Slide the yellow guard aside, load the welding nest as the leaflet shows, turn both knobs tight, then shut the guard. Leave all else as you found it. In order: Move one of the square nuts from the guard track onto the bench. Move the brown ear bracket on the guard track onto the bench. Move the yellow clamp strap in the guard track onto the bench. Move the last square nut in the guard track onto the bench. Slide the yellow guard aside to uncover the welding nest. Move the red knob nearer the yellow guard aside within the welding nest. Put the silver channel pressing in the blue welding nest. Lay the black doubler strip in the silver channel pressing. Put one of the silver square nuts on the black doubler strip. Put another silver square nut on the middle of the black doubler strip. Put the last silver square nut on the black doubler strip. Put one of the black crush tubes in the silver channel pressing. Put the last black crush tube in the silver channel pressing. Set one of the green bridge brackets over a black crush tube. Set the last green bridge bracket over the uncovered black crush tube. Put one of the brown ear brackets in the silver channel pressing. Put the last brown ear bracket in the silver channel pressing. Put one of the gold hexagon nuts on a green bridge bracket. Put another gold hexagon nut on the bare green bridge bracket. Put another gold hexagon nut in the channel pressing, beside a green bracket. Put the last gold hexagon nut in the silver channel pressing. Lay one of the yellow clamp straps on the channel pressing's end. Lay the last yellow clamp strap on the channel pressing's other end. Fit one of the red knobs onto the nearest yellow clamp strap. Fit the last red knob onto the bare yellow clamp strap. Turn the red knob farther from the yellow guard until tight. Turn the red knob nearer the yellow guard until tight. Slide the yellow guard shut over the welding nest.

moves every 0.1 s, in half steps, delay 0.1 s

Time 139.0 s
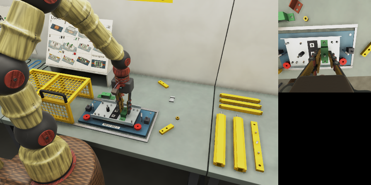C537 R480677455500600500595500468027e436529402

hold
R498500499500500500510
hold
hold
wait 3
R500480497
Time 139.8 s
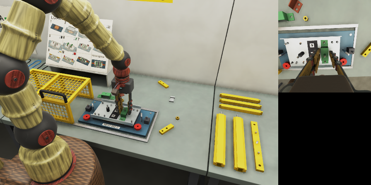C537 R480678455500600500595500468037e436529402

R500450497
R496428505501506498503
R487428515500516500500
R476448535500532500500
R464474559500550500500
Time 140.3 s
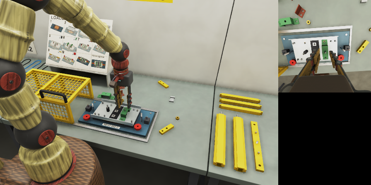C537 R478665457501600500592500461037e430525396

R454496574502564501500
R449508580500570503500
R449512580500572503500
R449514580502572501500
R449516580504574501500
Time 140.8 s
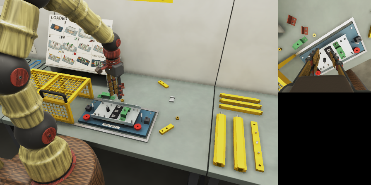C537 R468665474501600499562499422040e430527405

R449518580504574501500
R449524580503572503500
R449536583502572501500
R454544574502566501500
R462546562502556501500
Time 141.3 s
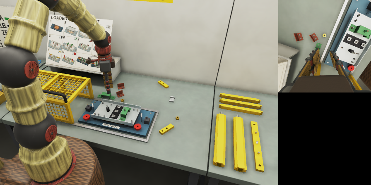C537 R455671495501600499503499400040e429533421

R475534539503538503500
hold
hold
R501496496
hold
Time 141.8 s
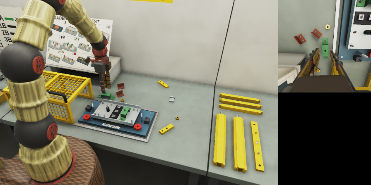C537 R450678504500600500475500403040e429538429

hold
hold
hold
R504496498
hold
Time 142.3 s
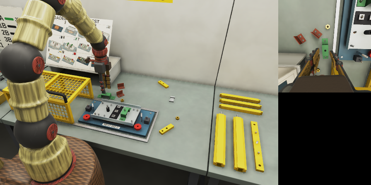C537 R450678504500600500475500403040e429538430

hold
hold
R501518493
R501538490500498500500
R501544490
R501532498
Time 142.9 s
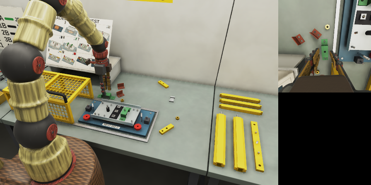C537 R450682503500600500476500403040e430539431

R501516498
hold
hold
R501496496501500498479
hold
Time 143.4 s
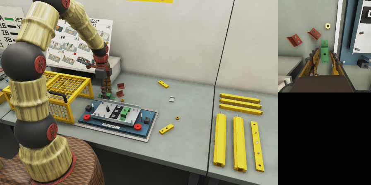C537 R450687503500600500476500403040e430541434

R501498498500500500500
hold
hold
hold
hold
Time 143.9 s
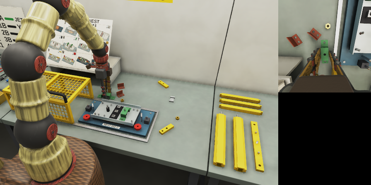C537 R450687503500600500476500403028e431541434

hold
hold
hold
hold
hold
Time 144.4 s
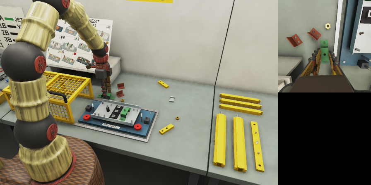C537 R450687503500600500476500403027e431541434

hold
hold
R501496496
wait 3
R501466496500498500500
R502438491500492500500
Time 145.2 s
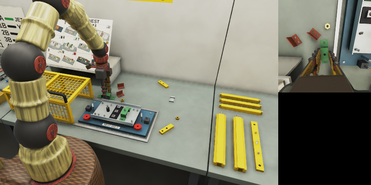C537 R450687503500600500476500403027e430541433

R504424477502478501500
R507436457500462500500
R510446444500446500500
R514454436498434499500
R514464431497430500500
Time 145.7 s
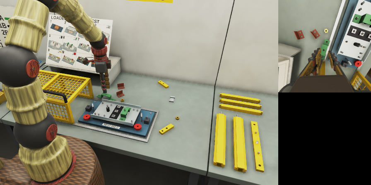C537 R452671494500600501506501400026e428533421

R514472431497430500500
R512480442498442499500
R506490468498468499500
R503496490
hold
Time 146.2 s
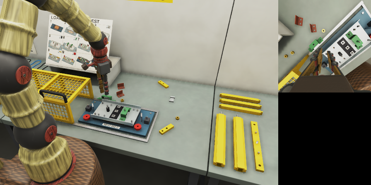C537 R454666482500600501549500413019e426528408

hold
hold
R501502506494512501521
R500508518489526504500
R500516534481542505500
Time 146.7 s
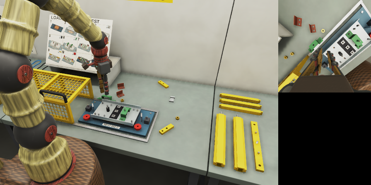C537 R454667484499600496542497409019e428529412

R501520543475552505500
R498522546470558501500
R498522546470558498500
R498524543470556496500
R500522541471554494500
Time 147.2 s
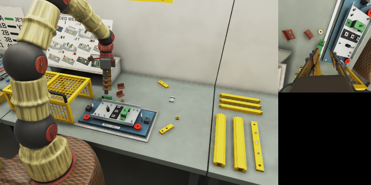C537 R454673494492597476501476403040e433538431

R499522533477546494500
R500520526482534493500
R500512513490518497500
hold
hold
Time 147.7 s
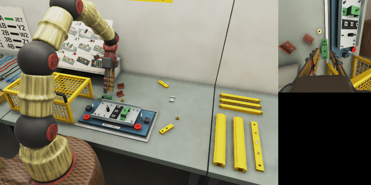C537 R454678502487592462471460413040e437550447

hold
hold
R498518490500500500500
R494536482
R492542478
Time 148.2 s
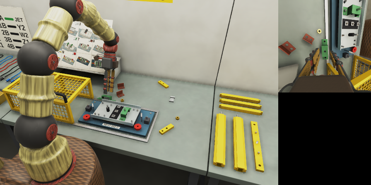C537 R453682500487592462471460413040e437551448

R496530483500500500500
R498514490
hold
R501496498
R501496498500500500479
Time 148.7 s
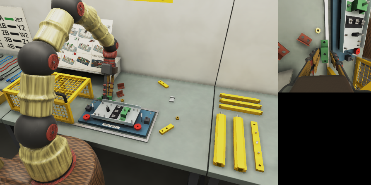C537 R452686498487592462471460413040e437553449

hold
hold
R500498497
hold
hold
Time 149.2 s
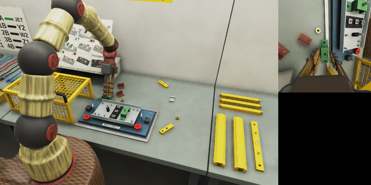C537 R452686498487592462471460413034e437553449

hold
hold
hold
hold
hold
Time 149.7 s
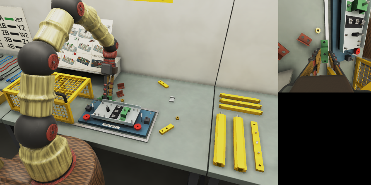C537 R452686498487592462471460413027e437553449

hold
R501466496
R502436494502496501500
R504416485507486504500
R503422471511472509500
R506438458515456513500
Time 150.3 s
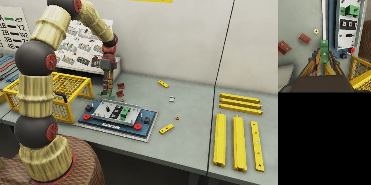C537 R453677497488592463475461411027e436547444

R508452450521444515500
R510466444521436515500
R509472442523434514500
R508476444521432509500
R508476444522432508500
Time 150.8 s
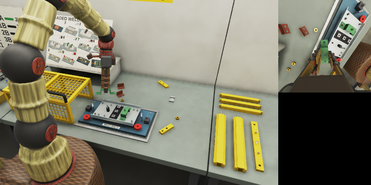C537 R454666485491597476524478405027e432534424

R509476442520432507500
R509480442519432505500
R510484444517432501500
R509490445517434498500
R508500450515440497500
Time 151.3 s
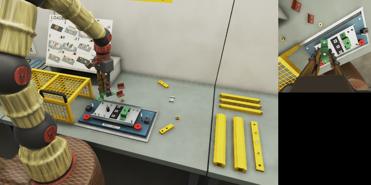C537 R456661471497599490574496433027e426526403

R506514455513448497500
R504536470508464499500
R503548484504478498500
R502536494501490498500
hold
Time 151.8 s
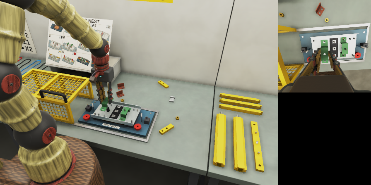C537 R458669462500600500595500467027e425526397

hold
hold
hold
R501508498
R500518500
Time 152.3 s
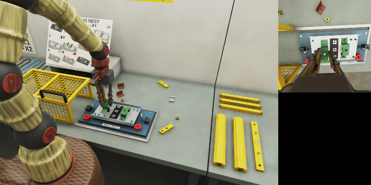C537 R458669462500600500595500468027e424526396

R498522499
R500520497
R500522497
R500522497
R500514497
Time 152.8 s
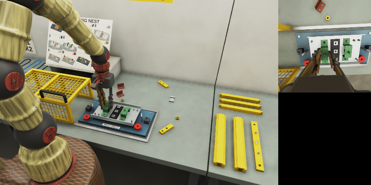C537 R457675462500600500595500468027e426527400

hold
hold
R500500497500500500510
R500500497500500500509
hold
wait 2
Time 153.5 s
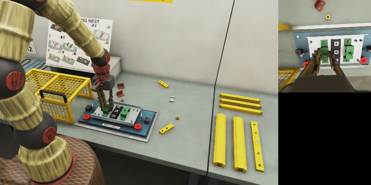C537 R457677462500600500595500468027e427528402

hold
hold
R501496498
R501492498
R500470500
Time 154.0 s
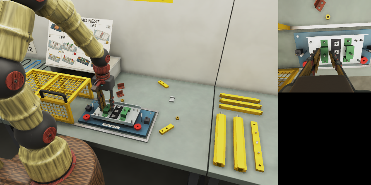C537 R457677462500600500595500468036e427528402

R502448504500502500480
R505440519500508500500
R511454537500516500500
R518482572500528500500
R526508600502540501500
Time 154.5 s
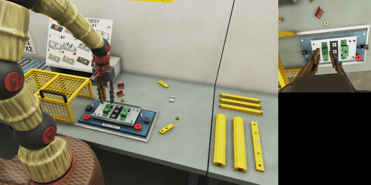C537 R459667470500600500591500458032e426526401

R529526615502546501500
R531532616502548501500
R529534615503548500500
R527532611503548500500
R523528594503540500500
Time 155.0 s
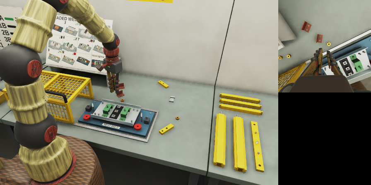C537 R467675499500600499566499425016e436537427

R518520572503530500500
R509510539504518498500
hold
hold
hold
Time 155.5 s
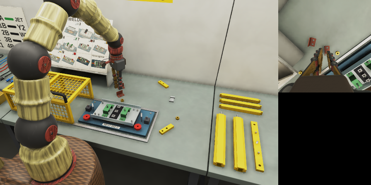C537 R469679509500600500554500416016e438542434

hold
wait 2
R501498498
hold
hold
R500496500
